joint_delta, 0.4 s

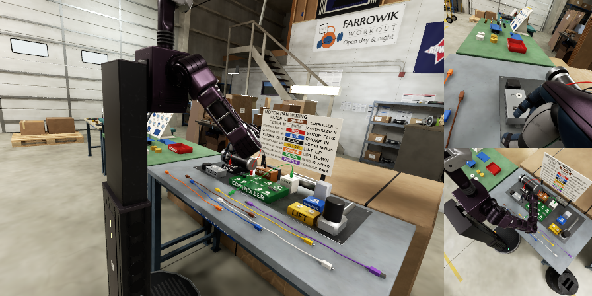R joints 28 33 -46 100 76 -68 -16, 387 -23 155, -37 19 -91, 45 89 0, 14, tips 13 20 104, 13 59 105, 6 36 62, -8 34 56, -18 33 50. Torso joints 884. Base. Camera -330 -817 463, 63 74 -24, 77 -64 8

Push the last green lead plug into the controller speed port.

R510466466416526491370501t501500500i500500500m500500500r500500500l500500500 B500500500
